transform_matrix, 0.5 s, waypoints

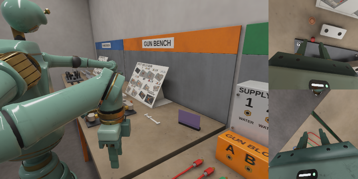R 271 -450 982, 0 0 -100, 56 83 0, 39. L 586 385 904, 0 0 -100, 0 -100 0, 40. Base. Camera 167 -782 1287, 44 84 -30, 88 -48 -6
right matrix: -0.831 0.556 0.001 0.271 0.556 0.831 0.000 -0.450 -0.001 0.000 -1.000 0.982; gripper: 0.039
left matrix: 1.000 -0.004 -0.004 0.586 -0.004 -1.000 -0.001 0.385 -0.004 0.001 -1.000 0.904; gripper: 0.040
base: 0.000 0.000 0.000

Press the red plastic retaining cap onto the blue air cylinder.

right matrix: -0.832 0.556 0.000 0.271 0.556 0.832 0.000 -0.450 0.000 0.000 -1.000 0.981
left matrix: 1.000 -0.003 0.002 0.586 -0.003 -1.000 0.002 0.385 0.002 -0.002 -1.000 0.893
